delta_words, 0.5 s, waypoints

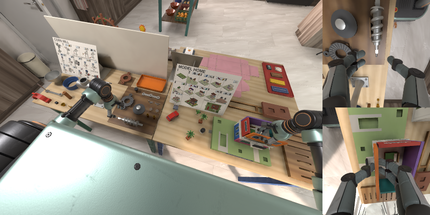R 526 593 178, 2 100 7, 29 -8 95, 2, tips 0 -9 145, 12 10 146, -12 10 147. L -282 644 351, 0 100 0, -34 0 -94, 50, tips 0 34 145, 12 -33 147, -12 -33 147. Base. Camera 768, 0 86 51, 100 0 0

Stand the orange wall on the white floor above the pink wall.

R down 2 tipaway 0 close 2t500517492i500486493m500483492 L right 0 open 1t500501500i500500500m500500500 B500500500
